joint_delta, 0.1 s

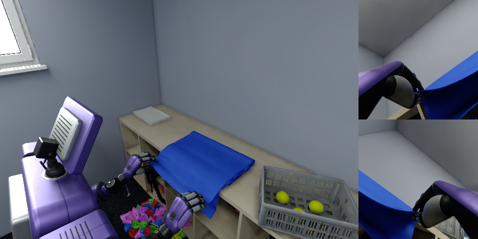R joints 8 28 -36 131 -79 -45 82, 720 -223 782, 95 0 -30, 30 0 95, 0, tips 26 68 218, 36 95 220, 7 93 218, -22 90 213, -49 93 191. L joints -1 20 -21 131 -81 -29 84, 725 266 782, 96 0 -29, -29 0 -96, 0, tips 28 -70 217, 37 -97 219, 7 -95 218, -22 -93 212, -48 -95 191. Torso joints 229. Camera 105 -878 1757, 55 71 -43, 77 -63 -4

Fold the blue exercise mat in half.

R509499500476535501489500t502529489i500485495m501494497 L512501497477545497468500t501475490i499514495m500505498
